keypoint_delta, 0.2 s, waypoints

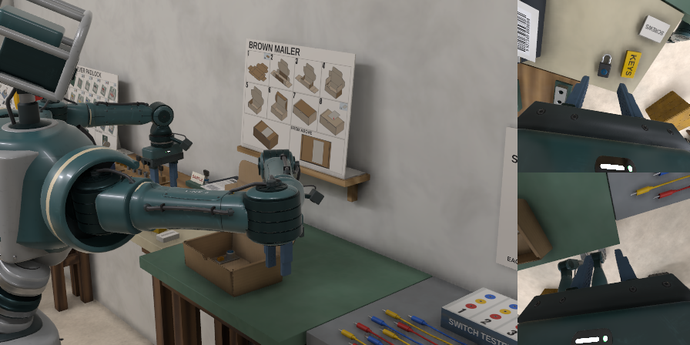R 25 627 1383, 0 100 0, 58 0 -82, 40. L -280 664 2012, 0 100 -1, -70 0 -71, 52. Base. Camera 768, -1 30 95, 100 2 0

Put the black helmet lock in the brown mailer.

R500500501 L498545499501500499500500500 B500500500
